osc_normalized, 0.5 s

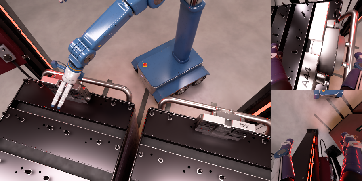R 661 -225 189, 0 0 -100, 0 100 0, 126, tips 0 -75 146, 12 74 147, -12 74 147. L 833 306 119, 57 -11 -81, -56 -78 -29, 126, tips 0 102 126, 12 -100 131, -12 -96 134. Camera 711 801 815, -17 -42 -89, -87 48 -6

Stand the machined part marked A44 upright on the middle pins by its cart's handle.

[0.000, 0.000, 0.000, 0.000, 0.000, 0.000, -1.00, 0.000, 0.000, 0.000, 0.000, 0.000, 0.000, 0.000, 0.000, 0.000, -0.091, 0.057, 0.151, -0.009, -0.016, 0.006, -1.00, 0.000, 0.000, 0.000, 0.000, -0.011, -0.012, 0.000, -0.020, -0.019]
